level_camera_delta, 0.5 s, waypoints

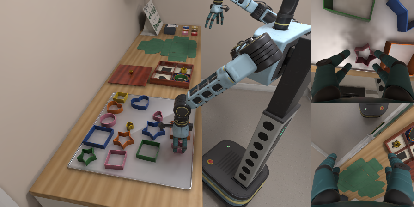R 414 428 1421, 0 100 0, -78 0 -63, 112, tips 19 -66 131, 19 66 131, -19 66 131, -19 -66 131. L 102 687 565, 1 100 0, 6 0 100, 53, tips 18 34 131, 19 -35 131, -19 -34 131, -19 34 131. Base. Camera 1589, 0 63 78, 100 0 0

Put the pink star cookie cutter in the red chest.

R500500500500500500500 L500519499500500500501t500501500i500499500m500500500r500500500 B500500500
